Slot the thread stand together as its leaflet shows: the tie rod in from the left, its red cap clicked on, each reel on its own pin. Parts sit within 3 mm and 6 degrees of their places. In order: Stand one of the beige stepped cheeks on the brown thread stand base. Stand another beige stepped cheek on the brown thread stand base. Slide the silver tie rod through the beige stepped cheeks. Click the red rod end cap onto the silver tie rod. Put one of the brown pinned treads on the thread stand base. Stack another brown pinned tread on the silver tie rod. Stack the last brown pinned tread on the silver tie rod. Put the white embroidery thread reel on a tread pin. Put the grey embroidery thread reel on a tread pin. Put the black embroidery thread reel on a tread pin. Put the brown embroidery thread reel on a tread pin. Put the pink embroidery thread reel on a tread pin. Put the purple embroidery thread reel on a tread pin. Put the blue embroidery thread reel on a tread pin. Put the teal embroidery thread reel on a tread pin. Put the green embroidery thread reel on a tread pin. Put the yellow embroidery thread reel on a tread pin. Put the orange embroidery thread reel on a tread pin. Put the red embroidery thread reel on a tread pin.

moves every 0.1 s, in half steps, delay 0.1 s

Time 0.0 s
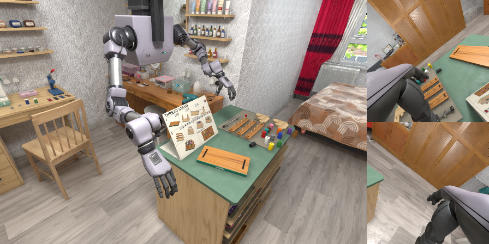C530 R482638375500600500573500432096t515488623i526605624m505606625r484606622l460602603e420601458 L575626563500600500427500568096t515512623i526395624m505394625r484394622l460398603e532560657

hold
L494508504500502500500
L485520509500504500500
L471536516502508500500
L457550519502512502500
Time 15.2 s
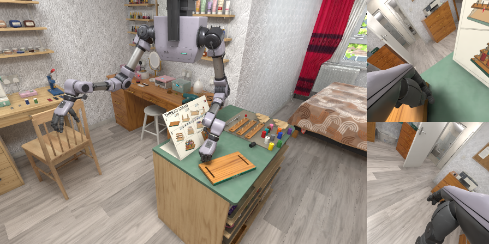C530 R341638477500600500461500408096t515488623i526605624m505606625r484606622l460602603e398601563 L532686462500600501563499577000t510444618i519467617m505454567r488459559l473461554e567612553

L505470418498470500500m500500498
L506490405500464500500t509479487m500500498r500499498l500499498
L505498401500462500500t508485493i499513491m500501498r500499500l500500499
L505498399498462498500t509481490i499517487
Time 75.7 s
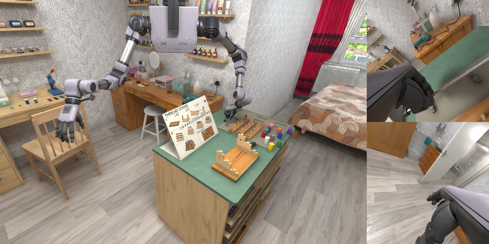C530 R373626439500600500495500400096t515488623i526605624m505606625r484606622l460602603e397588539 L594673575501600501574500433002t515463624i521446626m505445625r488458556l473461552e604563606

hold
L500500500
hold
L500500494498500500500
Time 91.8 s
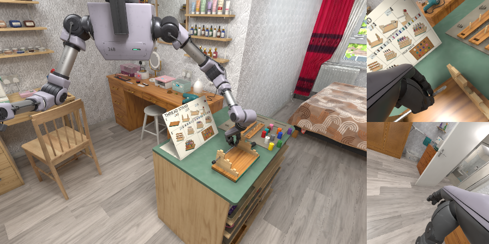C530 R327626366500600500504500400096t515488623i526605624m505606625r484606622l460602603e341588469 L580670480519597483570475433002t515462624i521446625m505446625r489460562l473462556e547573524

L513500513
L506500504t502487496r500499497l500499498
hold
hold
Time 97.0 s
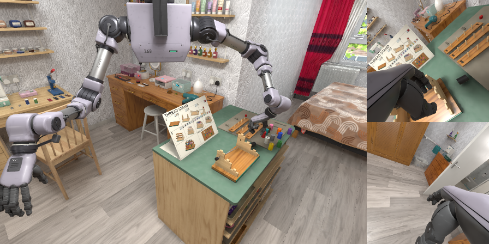C530 R385626349500600500513500401096t515488623i526605624m505606625r484606622l460602603e390588453 L611649481503599485574488434031t515476624i523430625m505431625r489460566l473463560e605548529

hold
hold
hold
hold
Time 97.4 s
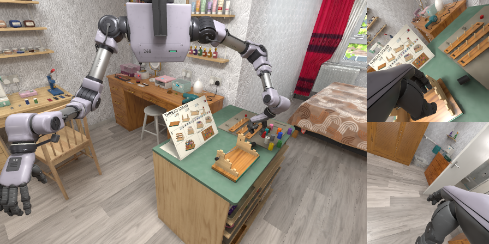C530 R384626350500600500513500401096t515488623i526605624m505606625r484606622l460602603e390588453 L610649482503599485574488434031t515476624i523430625m505431625r489460566l473463560e605548529

L484508501500500504500
L466518500498502506500
L444530500497502510500
L432538501499502514500
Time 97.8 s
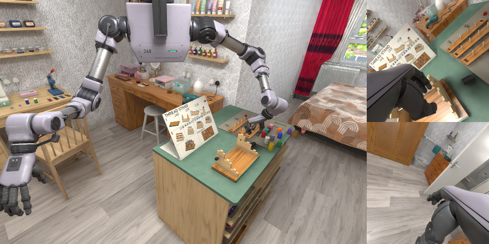C530 R384626350500600500513500401096t515488623i526605624m505606625r484606622l460602603e390588453 L605652482500599484574489433031t515476624i523430625m505431625r489460566l473463560e603551530

L426548503499504514500
L430554503499504514500
L440556504501504512500
L450556503501504510500
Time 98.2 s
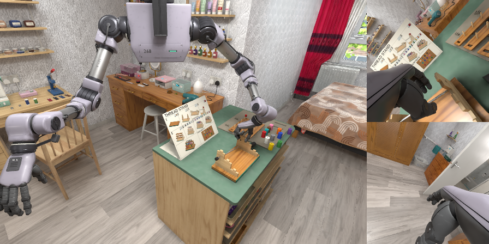C530 R384626350500600500513500401096t515488623i526605624m505606625r484606622l460602603e390588453 L589662482489598484573497432031t515476624i523430625m505431625r489460566l473463560e591568534

L472548502
L490540501
L500522500500500500500
L500508500
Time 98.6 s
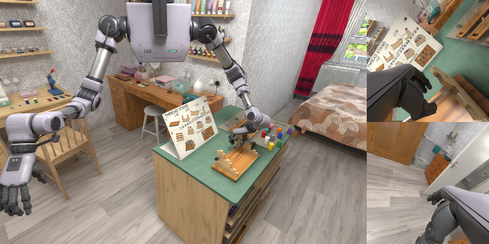C530 R384626350500600500513500401096t515488623i526605624m505606625r484606622l460602603e390588453 L583672483485598484572500431031t515476624i523430625m505431625r489460566l473463560e580580532

hold
hold
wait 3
L498500498
hold
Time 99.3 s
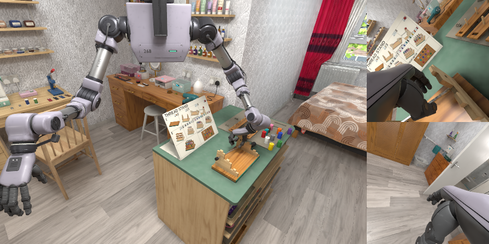C530 R384626350500600500513500401096t515488623i526605624m505606625r484606622l460602603e390588453 L584672483485598484572500431031t515476624i523430625m505431625r489460566l473463560e580581532

hold
hold
L487506487
L474516474
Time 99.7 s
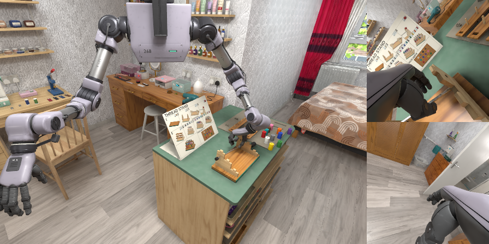C530 R384626350500600500513500401096t515488623i526605624m505606625r484606622l460602603e390588453 L583673482485598484572500431031t515476624i523430625m505431625r489460566l473463560e579581532

L476526478
L489528489502502500500
L496518496
hold
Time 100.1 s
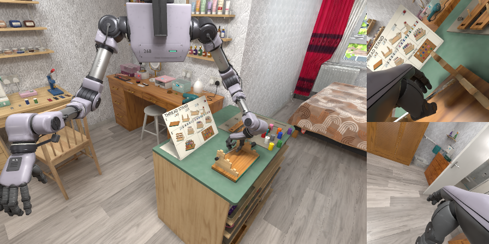C530 R384626350500600500513500401096t515488623i526605624m505606625r484606622l460602603e390588453 L579678478484598485571501430031t515476624i523430625m505431625r489460566l473463560e573587527

hold
Lt500499500m500502500
Lt500496500i500504500m500505500
hold
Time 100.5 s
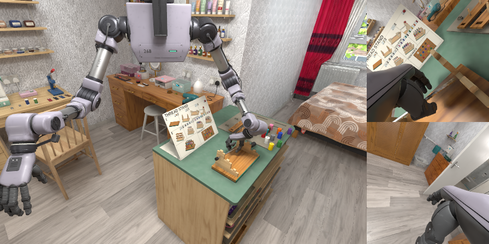C530 R384626350500600500513500401096t515488623i526605624m505606625r484606622l460602603e390588453 L579678478485598485571501430030t515476624i523430625m505432625r489460566l473463560e572588526

Lt500496500i500504500m500505500
Lt500497500i500504500m500505500
Lt499497500i500504500m500505500
Lt499497500i500504500m500505500
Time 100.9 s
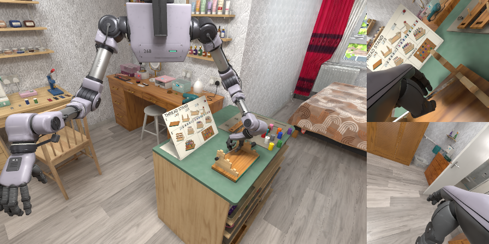C530 R384626350500600500513500401096t515488623i526605624m505606625r484606622l460602603e390588453 L579678478485598485571501430019t515471624i522436625m505438625r489460566l473463560e572588526

Lt500497500i500504500m500505500
Lt500497500i500504500m500505500
Lt500497500i500504500m500505500
Lt500497500i500504500m500505500
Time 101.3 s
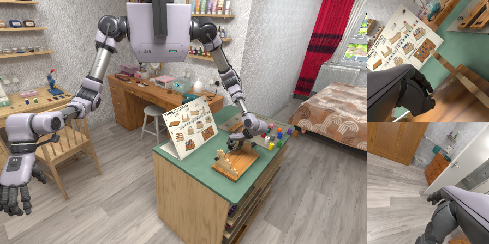C530 R384626350500600500513500401096t515488623i526605624m505606625r484606622l460602603e390588453 L579678478485598485571501430009t515467624i522441625m505445625r489460566l473463560e572588526

Lt500496500i500504500m500504500
Lt500501500i500505500m500501499
Li500505500m500500499
Lt500498500i500501500m500502499
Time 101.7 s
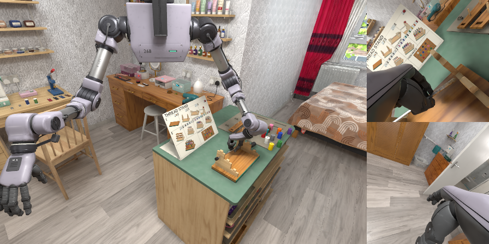C530 R384626350500600500513500401096t515488623i526605624m505606625r484606622l460602603e390588453 L579678478485598485571501430005t515467624i521446625m505447626r489460566l473463560e572588526

Lt501492498i500501499m500505498r500500499l500500499
Lt501486496i500503498m500507497r500500497l500500497
L500500500500500498500t502485495i500505497m500508496
L502494502504500496500m500509496r500500497l500500497
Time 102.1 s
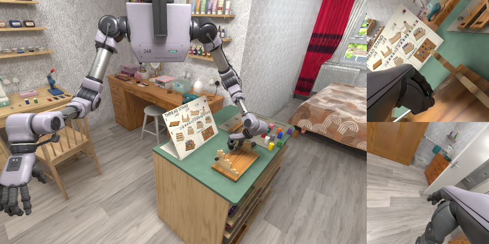C530 R384626350500600500513500401096t515488623i526605624m505606625r484606622l460602603e390588453 L579678478485598485571500430000t515461623i521448624m505450624r489460564l473463558e572588526

L504484506507498491500m500504498r500500497l500500498
L506478506511498489500l500500498
L506478506511500489500t499503502i500499502m500497502r500500504l500500504
L506478504511500489500t499501502i500500502
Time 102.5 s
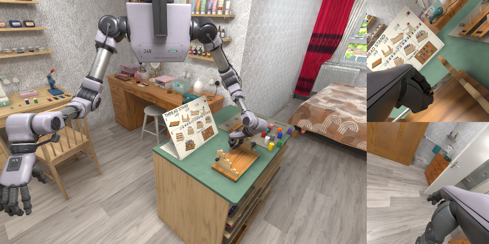C530 R384626350500600500513500401096t515488623i526605624m505606625r484606622l460602603e390588453 L580674480491599491572500431000t515459622i521448624m505452623r489460561l473463555e573587528

L507478508511500489500i500502501
L509482511511500491500t500497501
L511488511510500493500t501497499i500503499m500502499
L509492507t502492497i500505498m500504498r500500498l500499498
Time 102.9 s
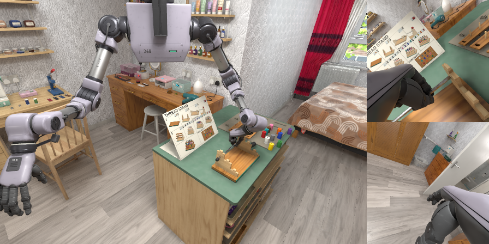C530 R384626349500600500513500401096t515488623i526605624m505606625r484606622l460602603e390588453 L582670482499600499572500431000t515460625i521448626m505450625r489460566l473463560e573587529

Lt502487495i499508497m500507497r500500497l500500497
Lt502487495m500506497r500500497
Li499508497m500506497r500500497l500500498
Lt501490497i500506498m500504498
Lt500497499i500502499m500501499r500500501l500499500
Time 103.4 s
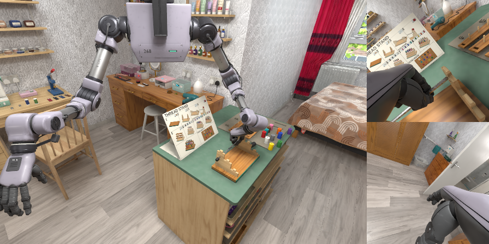C530 R384626349500600500513500401096t515488623i526605624m505606625r484606622l460602603e390588453 L583670482500600500572500431000t515458624i521449626m505452624r489460562l473463556e574586529

Lt500501500i500499500m500499500l500500501
L500500500500500498500m500499500
Lt500501500i500499500m500499500
Lt500504500i501495500m500493500r500500502l500500501
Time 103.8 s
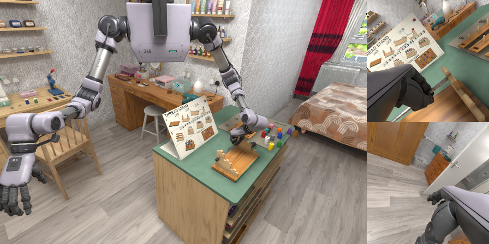C530 R384626350500600500513500401096t515488623i526605624m505606625r484606622l460602603e390588453 L583670482500600500572500431000t515460624i521448626m505451625r489460563l473462557e574586529

Lt500508500i501492500m500490500l500500502
Lt500511500i501490500m500488501r500500502
Lt500512500i501489500m500488501
Lt500510501i501490500m500489501r500500501l500500501
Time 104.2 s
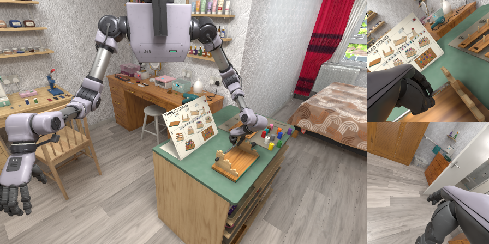C530 R384626350500600500513500401096t515488623i526605624m505606625r484606622l460602603e390588453 L583670482501600500572500431012t515467624i522440625m505441625r489460565l473462559e573586529

Lt500506500m500493500
Lt500502500
hold
hold
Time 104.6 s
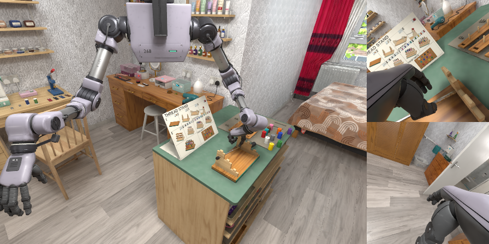C530 R384626350500600500513500401096t515488623i526605624m505606625r484606622l460602603e390588453 L583670482501600500572500431031t515477624i523430626m505430625r489460566l473462559e573586529

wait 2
L500482500
L500464500
L500460500498500502500
L498472498496500506500
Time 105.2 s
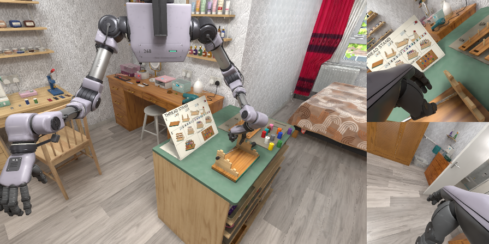C530 R384626350500600500513500401096t515488623i526605624m505606625r484606622l460602603e390588453 L583665482501600500572500430031t515477624i523430626m505430625r489460566l473462559e576584531

L495494492489500513500
L493514488483502517500
L491522489481502517500
L491526489483500517500
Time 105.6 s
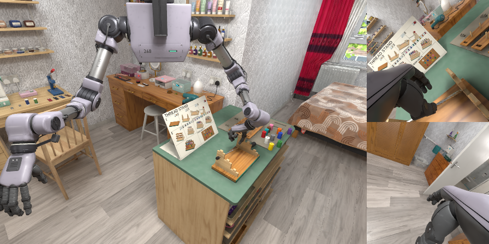C530 R384626350500600500513500401096t515488623i526605624m505606625r484606622l460602603e390588453 L581664480491599491571500430031t515477624i523430626m505430625r489460566l473462559e581580532

L496530494489500511500
L498534498
L498522498
hold
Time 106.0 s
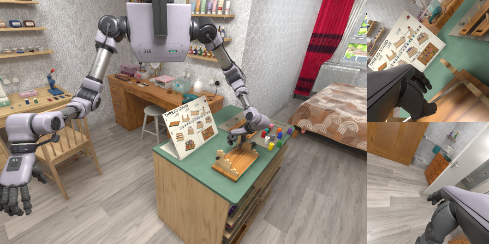C530 R384626350500600500513500401096t515488623i526605624m505606625r484606622l460602603e390588453 L580671479484598484571500430031t515477624i523430626m505430625r489460566l473462559e578582531

hold
hold
L491512509500492500500
L483526515502484500500
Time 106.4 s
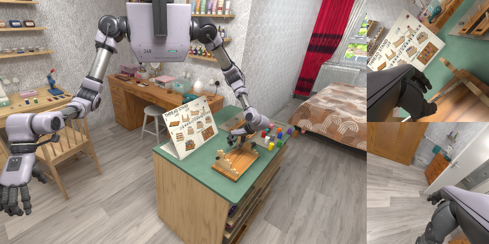C530 R384626349500600500513500401096t515488623i526605624m505606625r484606622l460602603e390588453 L580671479485598484572500430031t515477624i523430626m505430625r489460566l473462559e578583530

L483534515502486500500
L490532507500492498500
L496520502
hold
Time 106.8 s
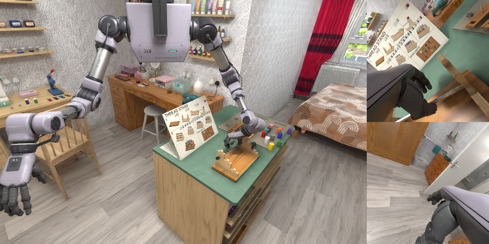C530 R384626349500600500513500401096t515488623i526605624m505606625r484606622l460602603e390588453 L577678481487598484578500437032t515477624i523430626m505430625r489460566l473462559e574585531

Lt500499500
Li500502500m500502500
Li499506500m500505500
Lm500505500
Li499506500m500505500
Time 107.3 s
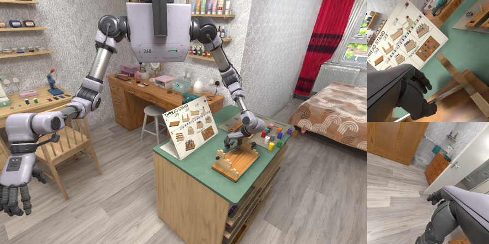C530 R384626350500600500513500401096t515488623i526605624m505606625r484606622l460602603e390588453 L577678481487598484578500437030t515477625i522433626m505433625r489460566l473462559e573586531

Li499506500m500505500
Li499506500m500505500
Li499506500m500505500
Li499506500m500505500
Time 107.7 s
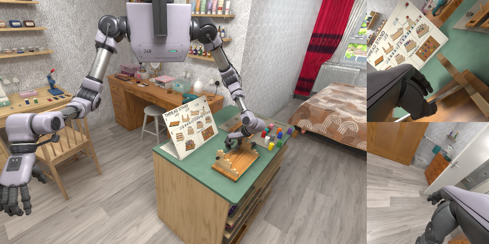C530 R384626349500600500513500401096t515488623i526605624m505606625r484606622l460602603e390588453 L577678481487598484578500437022t515477625i522441626m505439625r489460566l473462559e573586531

Li499507500m500505500
Lm500505500
Lm500505500
Lt501494499i500504498m500501499
